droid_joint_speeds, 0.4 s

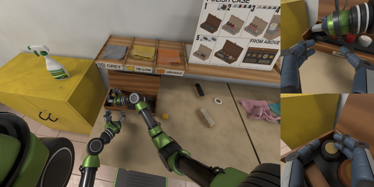R joints -38 18 85 55 -65 37, 551 283 875, 61 69 -39, 78 -60 16, 31, tips 0 -25 145, 12 23 147, -12 24 147. L joints 9 -46 138 65 -41 33, 403 214 890, 92 21 -33, 22 -98 1, 56, tips 0 37 145, 12 -36 147, -12 -36 147. Torso joints 534. Base. Camera 104 12 1531, 59 9 -80, 14 -99 0

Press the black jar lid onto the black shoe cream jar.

[0.00, 0.00, -0.04, 0.02, 0.02, -0.04, 0.88, 0.000, 0.015, 0.000, 0.000, -0.017, 0.000, 0.000, -0.017, 0.000, 0.00, 0.00, 0.00, 0.00, 0.00, 0.00, 0.56, 0.000, 0.000, 0.000, 0.000, 0.000, 0.000, 0.000, 0.000, 0.000, 0.000, 0.000, 0.000, 0.000]
